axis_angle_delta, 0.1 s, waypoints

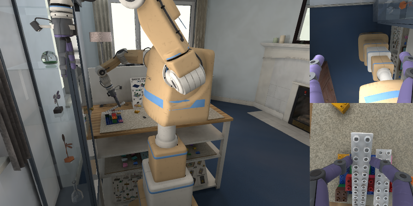R 233 -550 126, -38 -4 -93, -8 100 -1, 26, tips 0 -22 145, 0 20 146. L 398 183 545, 4 0 -100, 0 -100 0, 126, tips 0 75 146, 0 -74 147. Base. Camera 262 804 641, -22 -91 -35, -97 24 -1

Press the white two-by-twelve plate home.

right position: 0.1 0.0 0.5; gripper: 1.1; thumb: 0.0 1.6 -0.6; index: 0.0 -2.2 -0.9
left position: 0.0 0.0 0.0
base: 0.0 0.0 0.0
